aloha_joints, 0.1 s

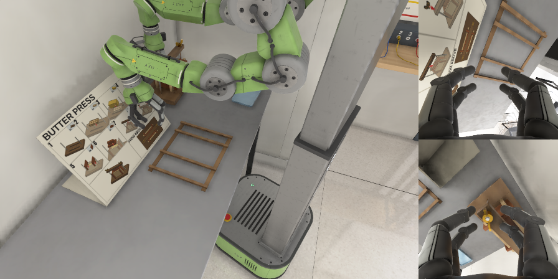R joints -28 33 39 23 141 115 -169, 585 69 169, 0 0 -100, 93 -37 0, 43, tips 19 -29 147, 18 30 147, -18 29 146, -18 -30 147. L joints 20 -30 85 45 66 -157 83, 375 309 160, -27 -7 -96, -78 -57 26, 46, tips 18 30 146, 18 -31 147, -18 -31 146, -18 31 146. Torso joints 810. Base. Camera -200 742 819, 41 -54 -74, -79 -61 0
[0.342, -0.521, 1.484, 0.786, 1.159, -2.738, 1.452, 0.36, 0.018, 0.030, 0.146, 0.018, -0.031, 0.147, -0.018, -0.031, 0.146, -0.018, 0.031, 0.146, -0.487, 0.569, 0.679, 0.396, 2.468, 2.014, -2.946, 0.34, 0.019, -0.029, 0.147, 0.018, 0.030, 0.147, -0.018, 0.029, 0.146, -0.018, -0.030, 0.147, 0.810, 0.000, 0.000, 0.000]

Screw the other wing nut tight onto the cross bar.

[0.342, -0.520, 1.485, 0.785, 1.159, -2.738, 1.452, 0.36, 0.018, 0.031, 0.146, 0.018, -0.032, 0.146, -0.018, -0.031, 0.146, -0.018, 0.031, 0.146, -0.486, 0.569, 0.679, 0.397, 2.468, 2.014, -2.942, 0.31, 0.019, -0.026, 0.147, 0.018, 0.027, 0.147, -0.018, 0.026, 0.146, -0.018, -0.027, 0.147, 0.810, 0.000, 0.000, 0.000]
